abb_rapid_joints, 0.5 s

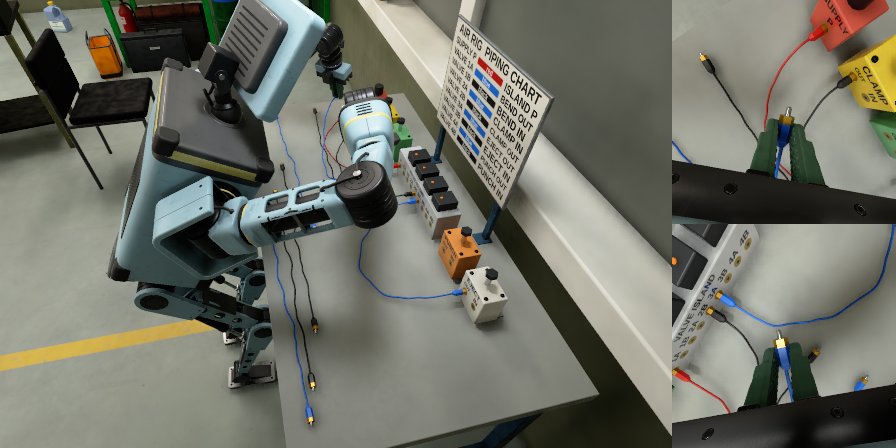R joints 144 21 -95 104 -81 97 -55, 481 -84 158, 18 -18 -97, -69 -72 0, 14. L joints 141 64 -92 115 89 -101 91, 484 361 157, 19 18 -96, 68 -73 0, 14. Torso joints 354. Base. Camera 191 -851 861, 16 66 -74, 97 -23 0
T_ROB_R: MoveAbsJ [144.0,21.5,-95.3,104.4,-80.5,97.0,-55.0], vmax, fine, tool0;
T_ROB_R: g_MoveTo 13.8;
T_ROB_L: MoveAbsJ [141.2,64.5,-92.5,114.6,89.2,-101.4,91.0], vmax, fine, tool0;
T_ROB_L: g_MoveTo 13.8;
Set_torso [353.6];
Set_base [0.0,0.0,0.0];

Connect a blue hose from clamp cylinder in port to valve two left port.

T_ROB_R: MoveAbsJ [141.3,17.0,-93.4,95.0,-85.2,93.8,-79.5], vmax, fine, tool0;
T_ROB_R: g_MoveTo 0.0;
T_ROB_L: MoveAbsJ [139.3,58.0,-91.0,107.2,89.3,-96.5,70.5], vmax, fine, tool0;
T_ROB_L: g_MoveTo 0.1;
Set_torso [354.5];
